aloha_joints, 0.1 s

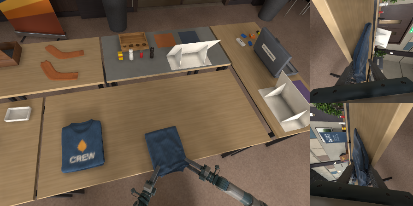R joints 22 37 -34 122 -148 39 -62, 648 -102 40, 75 61 -26, -34 1 -94, 55. L joints 32 47 -48 119 -146 28 -55, 651 105 41, 69 -67 -27, 35 -1 94, 55. Torso joints 585. Base. Camera 522 256 1253, 46 -20 -86, -28 -96 7
[0.554, 0.813, -0.836, 2.074, -2.554, 0.490, -0.957, 0.43, 0.378, 0.654, -0.597, 2.125, -2.591, 0.673, -1.090, 0.43, 0.585, 0.000, 0.000, 0.000]

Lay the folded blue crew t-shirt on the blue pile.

[0.552, 0.811, -0.837, 2.072, -2.558, 0.490, -0.959, 0.39, 0.376, 0.653, -0.598, 2.123, -2.593, 0.671, -1.090, 0.39, 0.585, 0.000, 0.000, 0.000]
